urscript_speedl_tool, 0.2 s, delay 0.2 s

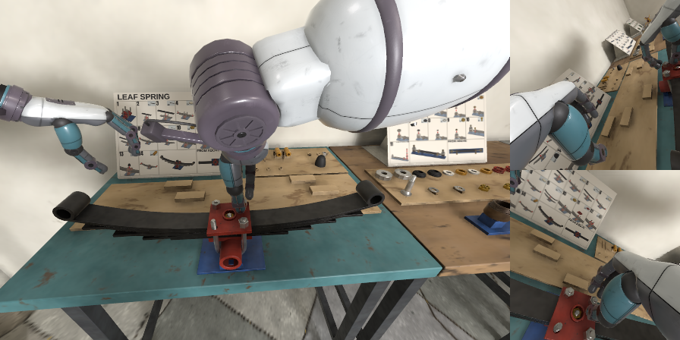R -28 265 327, 1 100 -1, 12 1 99, 23, tips 21 37 153, 34 80 155, 9 80 154. L -335 219 425, 19 96 18, -69 26 -68, 57, tips 21 -19 153, 30 -97 155, 6 -96 155. Base. Head -4 31. Camera 388, 0 52 86, 100 0 0

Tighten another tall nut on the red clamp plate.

speedl(in_tool([0.002, 0.001, 0.000, -0.01, 0.00, -1.56]), a=5) # right
rq_move(204) # right
set_thumb([0.000, 0.000, 0.000]) # right
set_index([0.000, 0.000, 0.000]) # right
set_middle([0.000, 0.000, 0.000]) # right
speedl(in_tool([0.000, 0.000, 0.000, 0.00, 0.00, 0.00]), a=5) # left
rq_move(134) # left
set_thumb([0.000, 0.000, 0.000]) # left
set_index([0.000, 0.000, 0.000]) # left
set_middle([0.000, 0.000, 0.000]) # left
set_base([0.000, 0.000, 0.00])
set_head([0.00, 0.00])
